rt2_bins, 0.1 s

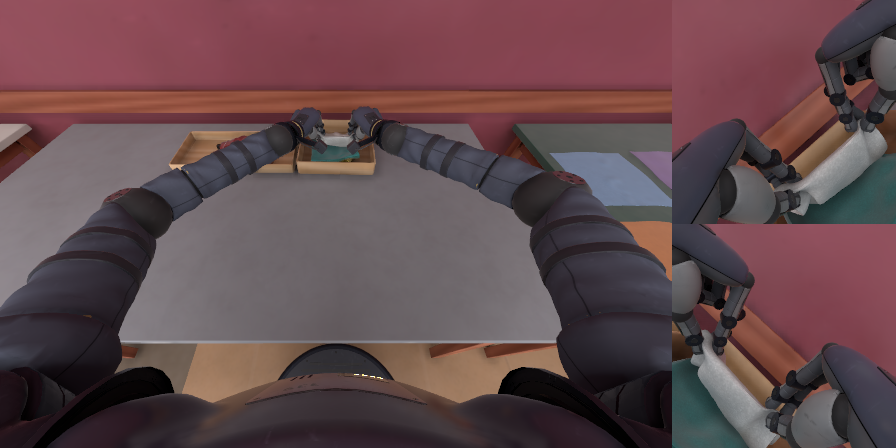R 778 -56 94, 56 21 -80, 73 34 60, 0, tips 17 37 125, 25 50 126, 6 49 125, -10 43 56, -22 42 51. L 778 53 92, 56 -22 -80, -74 30 -60, 1, tips 14 -36 126, 24 -50 126, 5 -52 126, -10 -43 56, -22 -42 51. Base. Head 0 54. Camera 123 0 506, 58 0 -81, 0 -100 0

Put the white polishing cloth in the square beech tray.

0 123 128 125 128 130 128 255 128 128 128 128 128 128 128 128 128 128 128 128 128 128 128 123 128 124 128 131 128 255 128 128 128 128 128 128 128 128 128 128 128 128 128 128 128 128 128 128 128 128
